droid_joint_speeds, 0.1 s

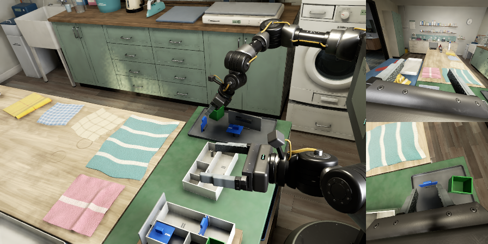R joints 91 26 -99 93 -70 -33 -18, 669 -206 985, 57 -8 -82, -14 -99 0, 48. L joints 6 92 15 142 -35 -42 -72, 516 413 1300, 100 -6 -7, -7 -98 -18, 110. Torso joints 778. Base. Camera 407 858 1769, 28 -74 -61, -96 -27 -11

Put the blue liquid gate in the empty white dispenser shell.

[0.00, -0.07, -0.02, -0.12, -0.04, 0.04, -0.01, 0.57, -0.01, 0.00, 0.00, -0.01, 0.02, 0.00, -0.02, 0.00, 0.000, 0.000, 0.000, 0.00]
